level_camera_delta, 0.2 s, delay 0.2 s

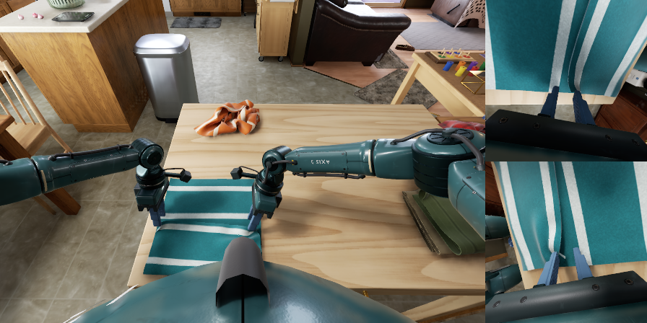R 27 596 312, -28 92 -27, 0 28 96, 28. L -236 595 324, -4 96 -29, 0 -29 -96, 28. Base. Head 0 48. Camera 1426, 0 74 67, 100 0 0

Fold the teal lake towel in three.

R500499504502500500500 L500499502502500500500 E500500
